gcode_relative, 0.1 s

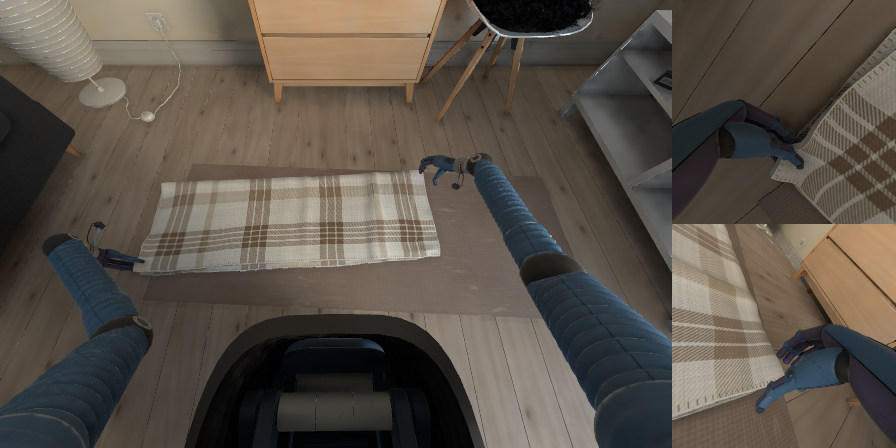R 919 -437 89, 12 12 -99, 71 69 17, 67, tips 15 0 143, 23 83 142, 6 83 142, -11 84 138. L 544 797 38, -2 -67 -74, -2 -74 67, 5, tips 15 -26 144, 24 -47 143, 6 -47 142, -11 -42 138. Camera 278 0 981, 42 -1 -91, -1 -100 1

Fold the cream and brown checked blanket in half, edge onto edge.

T1 G91 G1 X-0.1 Y-0.3 Z0.0 A0.0 B0.0 C0.0 S67.6
T2 G91 G1 X0.0 Y0.0 Z0.0 A0.0 B0.0 C0.0 S0.0
